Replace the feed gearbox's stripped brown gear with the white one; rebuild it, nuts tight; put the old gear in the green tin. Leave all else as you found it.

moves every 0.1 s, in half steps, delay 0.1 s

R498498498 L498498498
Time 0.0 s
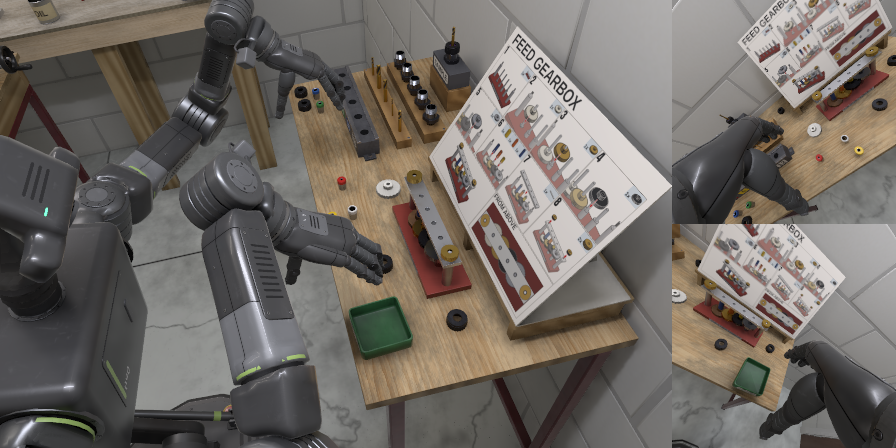C548 R490643357499600502599500515096t515488623i521606624m504606625r487607622l472604602e482621281 L480641452499600499401499486096t515512623i521394624m504394625r487393622l472396602e415656473

Lm500502500
Li498500500m500519499r500511501l500502501
Li496500500m500544485r500542494l502524507
Li495500500m501554462r502563467l506554496
L498496496m502539457r503549448l507560467
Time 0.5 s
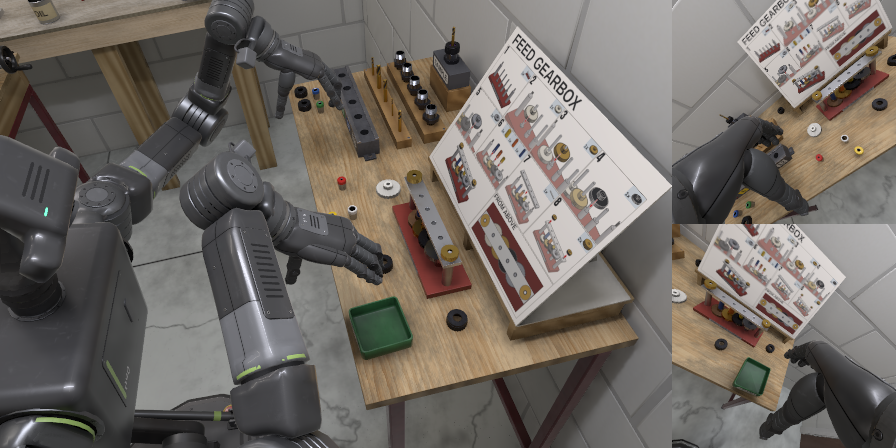C548 R490643357499600502599501515096t515488623i521606624m504606625r487607622l472604602e482621281 L480641452499600499401499486091t515512623i519394624m504418622r487412622l472404606e415656473

Li498500500m501516471l505536455
Lm501503489l501509467
Lm501501494r500500496l500499486
Li500501500m500500495r500499495l500499495
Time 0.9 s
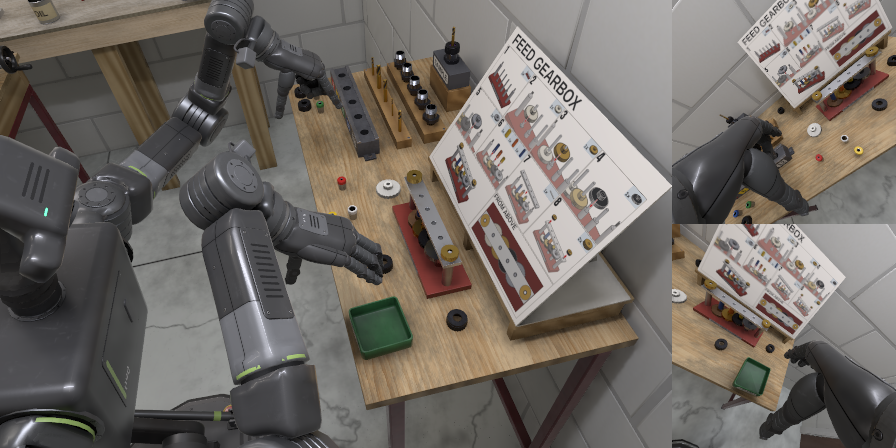C548 R490643357499600502599500515096t515488623i521606624m504606625r487607622l472604602e482621281 L480641452499600499401499486072t515512623i515395624m506456579r490461571l479462565e415656473

L502498496t500494502i500506502l500499497
L507500493t500489501i500511501m500500499e500496500
L519502488t500489501i500515501e502492500
L533506481500498500500t500489500i500511500e508488497
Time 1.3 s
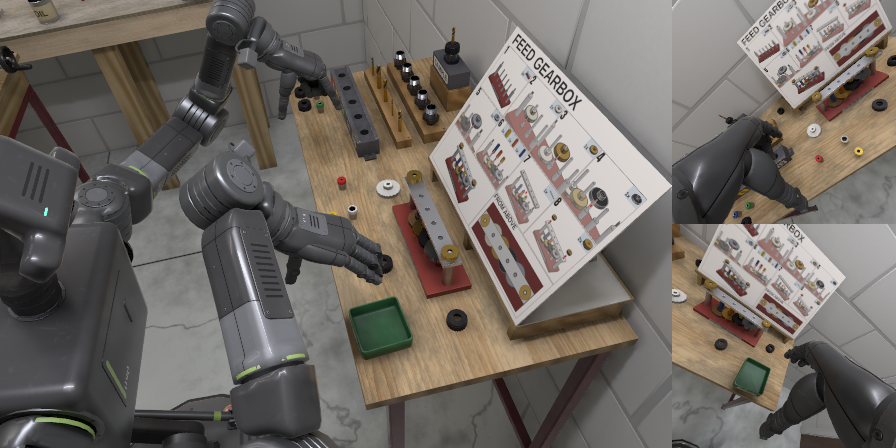C548 R490643357499600502599500515096t515488623i521606624m504606625r487607622l472604602e482621281 L481641451499600499401499486062t515506625i515402626m506457574r490460566l478461560e416655473

L546510474t500489500i500510500e516486495
L558514469t500489500i500504500e521484492
L562514467500498498500t500496500i500504500e525482490
L561514465500496498500t500497500i500503500e531484487
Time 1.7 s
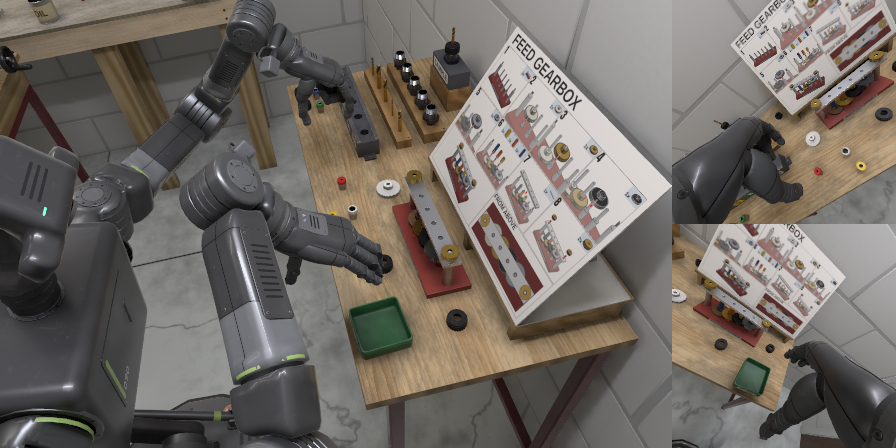C548 R490643357499600502599501515096t515488623i521606624m504606625r487607622l472604602e482621281 L490643447498600499401498485041t515492625i515416626m506457574r490460566l478461560e419652472

L561514465t500496500i500505500e539492481
L561514463502498498500t501481498i501519498m500500497r500499498l501500498
L561512463502498498500t500499500i500502500m500500499r500499500l501500500
L561516465i499494500m500500501r500500501
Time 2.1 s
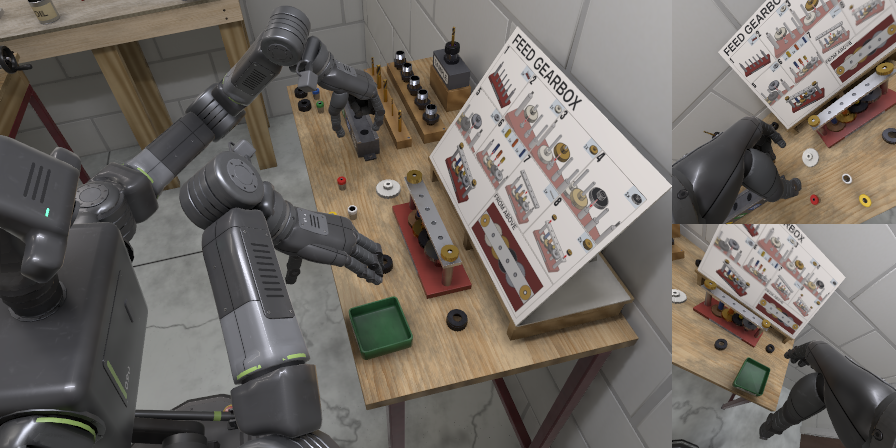C548 R490643357499600502599500515096t515488623i521606624m504606625r487607622l472604602e482621281 L503647441499600499401499483034t515487625i515420626m506457574r490460566l478461560e428650468

L562514467500498498500
L560512467500496498500
L552510468
L544508470
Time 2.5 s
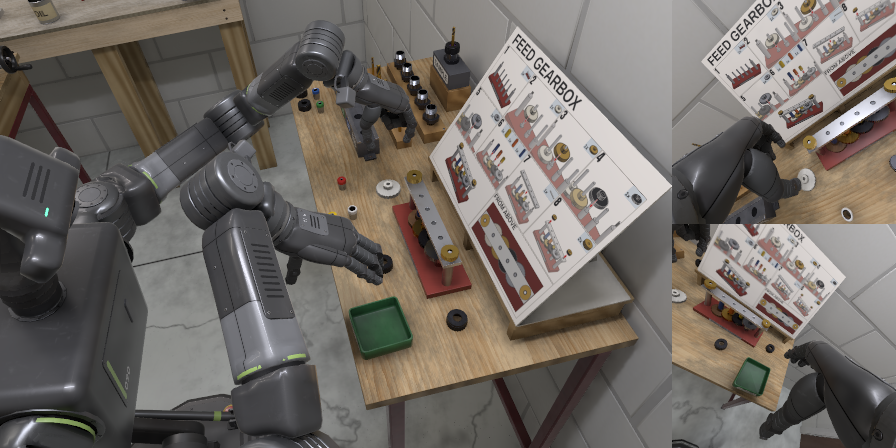C548 R490643357499600502599500515096t515488623i521606624m504606625r487607622l472604602e482621281 L518651434499600499402499481035t515487625i515419625m506457574r490460566l479461560e438650461

L534506477
L523504486
L511502493500498500500
L502500496
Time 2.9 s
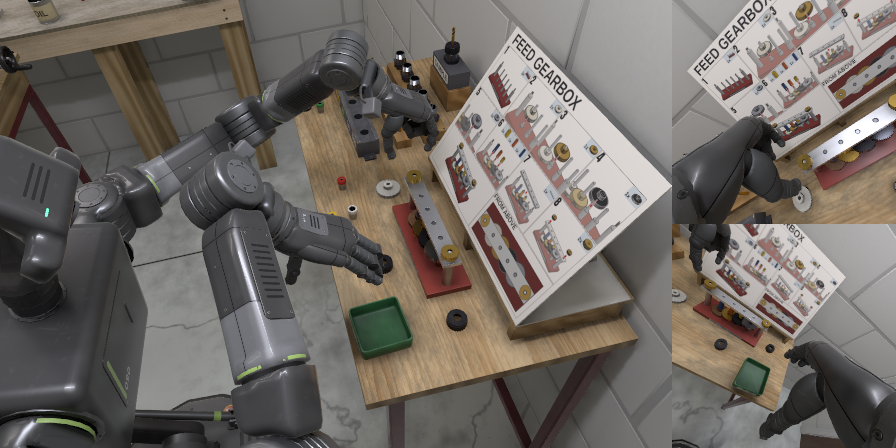C548 R490643357499600502599500515096t515488623i521606624m504606625r487607622l472604602e482621281 L527653430499600499402499481035t515488625i515419625m506457575r490460566l479461560e444650456

hold
hold
hold
hold
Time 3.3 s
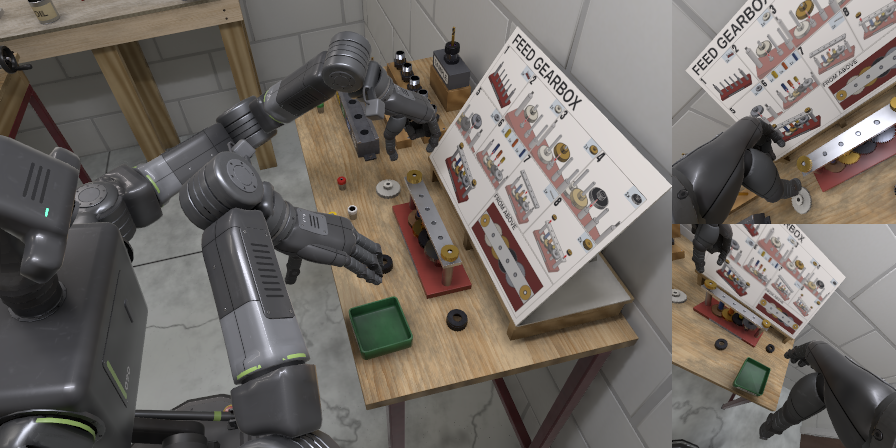C548 R490643357499600502599500515096t515488623i521606624m504606625r487607622l472604602e482621281 L527653430499600499402499480035t515488625i515419625m506457575r490460566l479461560e444650456

hold
L498494496
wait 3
L498502498
L498506496
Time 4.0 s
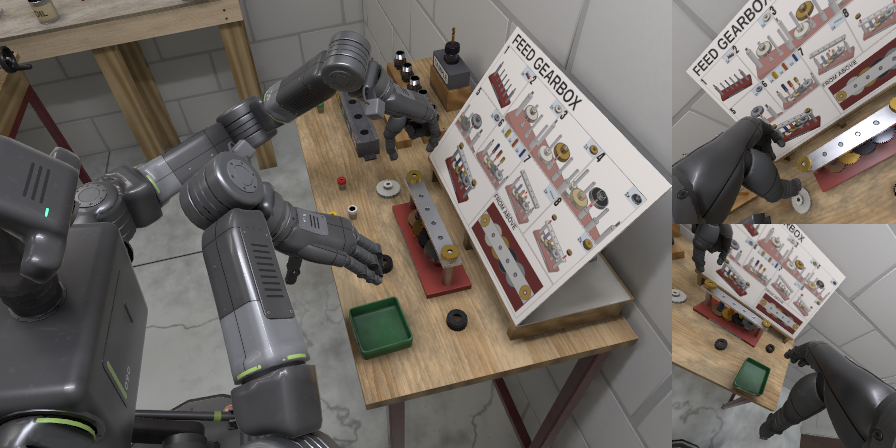C548 R490643357499600502599500515096t515488623i521606624m504606625r487607622l472604602e482621281 L527653429499600499402499480035t515488625i515419625m506457575r490460566l479461560e445650456

L498516496
L500522496
L500526496
L500528494
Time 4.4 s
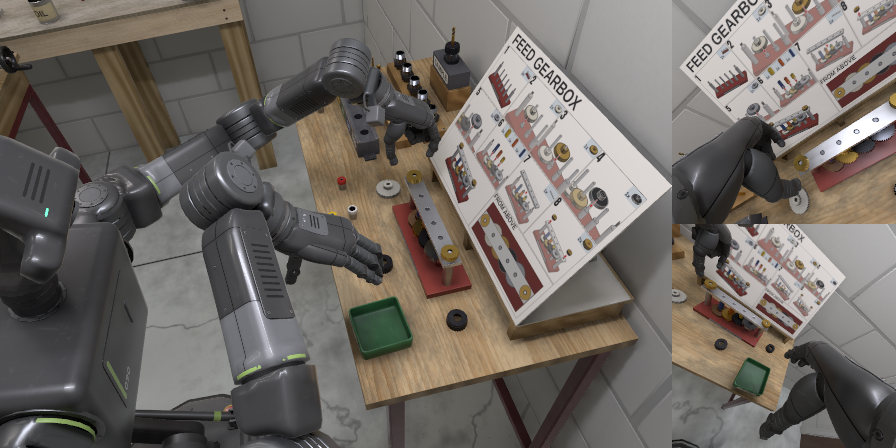C548 R490643357499600502599500515096t515488623i521606624m504606625r487607622l472604602e482621281 L527656429499600499402499480035t515488625i515419625m506457575r490460566l479461560e444652456

L500528494
L500526496
L500526498
L500524498
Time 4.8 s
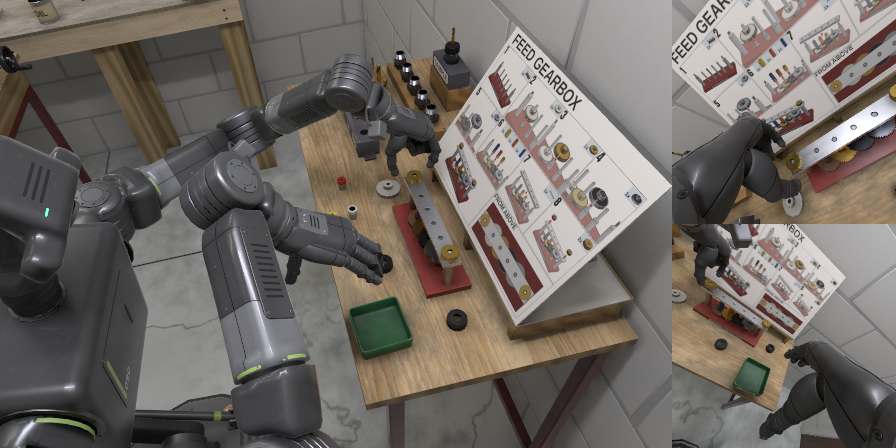C548 R490643357499600502599500515096t515488623i521606624m504606625r487607622l472604602e482621281 L527662429499600499402499480035t515488625i515419625m506457575r490460566l479461560e443656457

L498518496
L498510494
L498504496
hold
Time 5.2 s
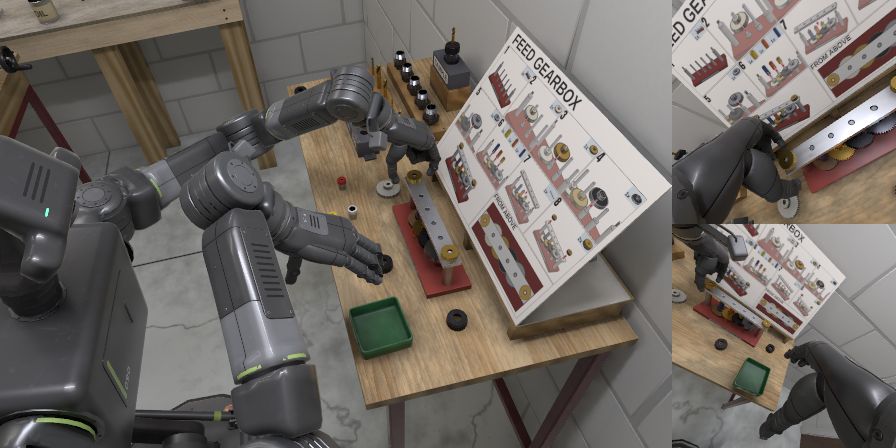C548 R490643357499600502599500515096t515488623i521606624m504606625r487607622l472604602e482621281 L528667428499600499402499480035t515488625i515419625m506457575r490460566l479461560e442658457

hold
hold
L500496498t499494500i500505500
L502496498
Lt500494500i500505500
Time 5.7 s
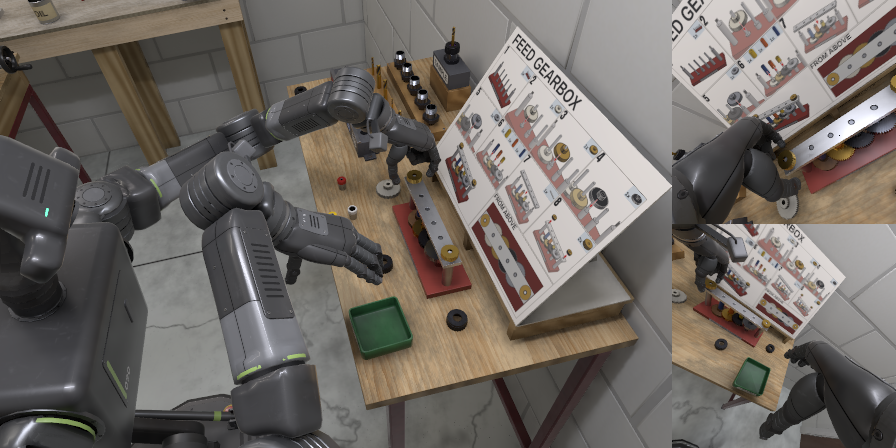C548 R490643357499600502599500515096t515488623i521606624m504606625r487607622l472604602e482621281 L528667428499600499402499480031t515485625i515421625m506457575r490460566l479461560e442659457

L500498498t500495500i500505500
Lt501489498i501512498m500500499r500500499l500500499e498494504
Lt500499500i500502500m500499500r499500500l500501500
Lt501491498i501509498m500500499r500500499l500500499
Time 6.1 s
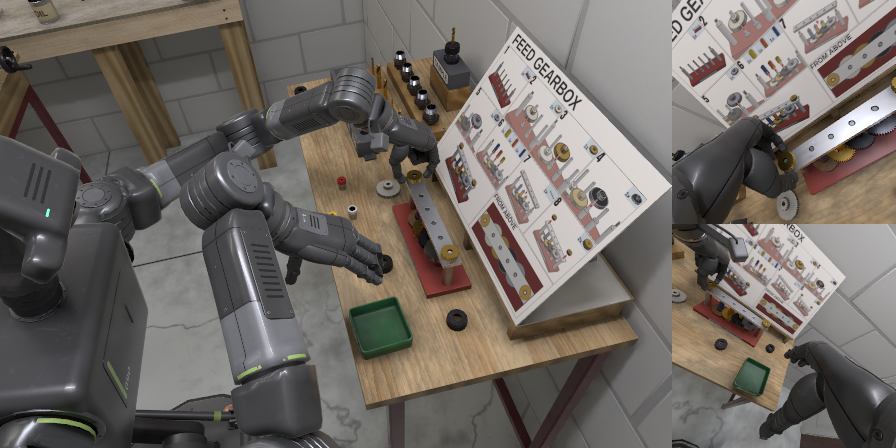C548 R490643357499600502599500515096t515488623i521606624m504606625r487607622l472604602e482621281 L528668428499600499402499480020t515477624i515429625m506457574r490460566l479461559e442658457

Lt500503501i500497501m500500501r500500501l500500501
Lt500500501i500500501r500500501
Lt500501500
Lt500493499i500506499m500500498r500500498l500500498
Lt500497500i500503500m500500499r500500499l500500499
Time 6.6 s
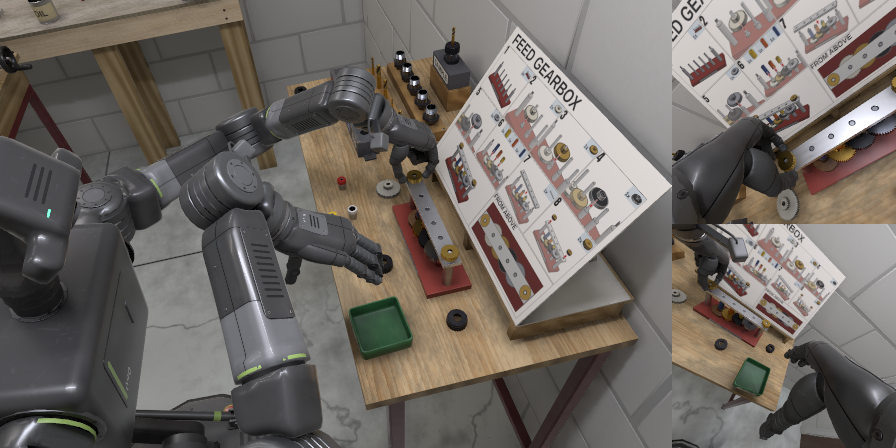C548 R490643357499600502599500515096t515488623i521606624m504606625r487607622l472604602e482621281 L528667428499600499402499480017t515475624i515430626m506457575r490460567l479461560e442658458

Lt500497500i499500500
Li500503499
Lt500494498i501508498m500500498r500499498l501500498
Lt500491498i501510498m500500497r500500497
Li501510498m500500497r500500497l501499497
Lt500491498i501510498m500500497r500500497
Lt500490498m500500497r500500497l500500498
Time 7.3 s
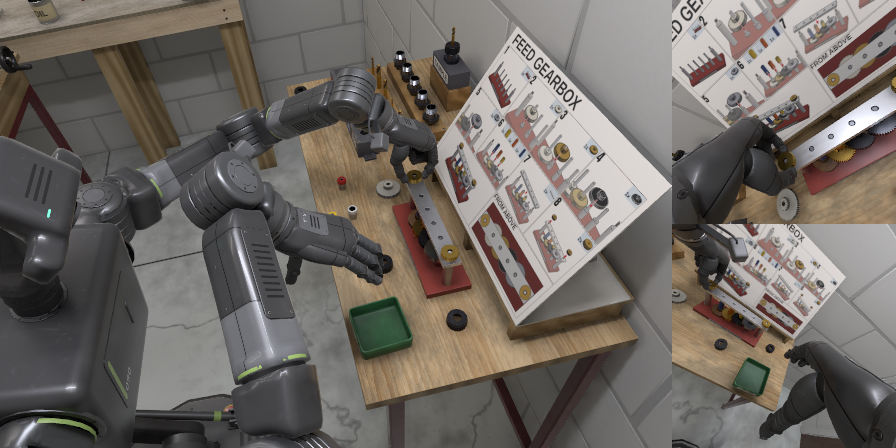C548 R490643357499600502599501515096t515488623i521606624m504606625r487607622l472604602e482621281 L528668428499600499402499480012t515472624i515433625m506457571r490460563l479461557e442658458

Li501511497m500500497r500500497l500500498
Lm500500497r500500497l500500498
Lm500500497r500499497l500499498
Lt501490497m500500497l500499498
